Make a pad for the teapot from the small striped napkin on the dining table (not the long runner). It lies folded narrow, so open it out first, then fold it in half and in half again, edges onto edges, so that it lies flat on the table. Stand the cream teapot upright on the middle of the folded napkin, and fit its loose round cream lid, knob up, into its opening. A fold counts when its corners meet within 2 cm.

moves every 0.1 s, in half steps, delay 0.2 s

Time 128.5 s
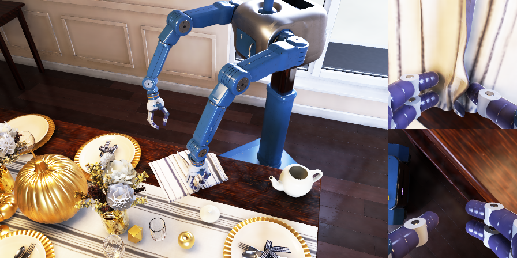C543 R450786571516594469416496445028t500477646i512522647m488522646e486664615 L500799483500600500589500546028t500523645i512478646m488479647e541672510

hold
hold
R505498498
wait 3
Lt500514500i500488500m500484500
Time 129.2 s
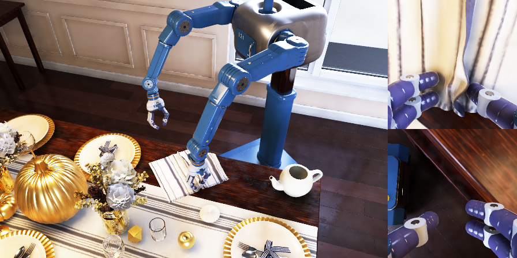C543 R450787571516594469416496445028t500477646i512522647m488522646e486665615 L500799483499600500589501546028t500523645i512478646m488478647e541671510

Lt500529499i500476500m500469499
Lt500536498i500475501m500462498
L506502501t500531496i500482500m500466496
Lt500508499i500489500m500477496
Lt500495501i500492500m500498500
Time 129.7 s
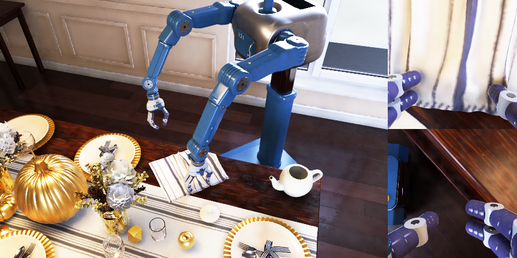C543 R450787571516594469416496445028t500477646i512522647m488522646e486665615 L500799483499600500589501546095t500559643i512455647m488441645e541671510

Lt500490502i500493500m500510502
Lt500492501i500499500m500508503
Lt500491501i500506500m500508502
Lt500485500i500513500m500510502
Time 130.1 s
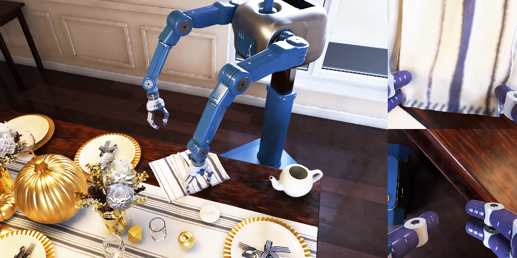C543 R450787571516594469416496445028t500477646i512522647m488522646e486665615 L500799483499600500589501546088t500552645i512450646m488444646e541671510

Lt500476498i500520499m500517501
Lt500475496i500519498m500519500
Lt500486498i500512499m500513500
Lt500490499i500511499m500514499
